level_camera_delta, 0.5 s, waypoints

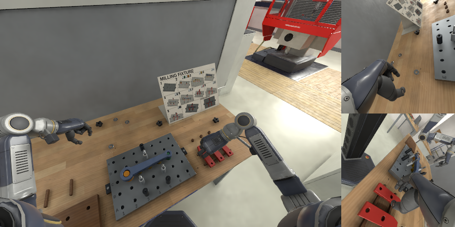R 178 574 288, -10 98 18, -89 -1 -46, 33, tips 15 23 124, 23 71 125, 6 71 125, -10 40 66, -21 39 60. L -398 493 322, 0 100 0, -44 0 -90, 20, tips 15 -22 124, 15 -71 126, 6 -43 74, -10 -40 66, -21 -39 59. Base. Head 0 46. Camera 1481, 0 72 70, 100 0 0

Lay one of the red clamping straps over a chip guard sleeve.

R500527500501500500508t500496500i500504500m500504500r500500500l500500500 L500500500500500500499t500500500i500500500m500500500r500500500l499500500 B500500500
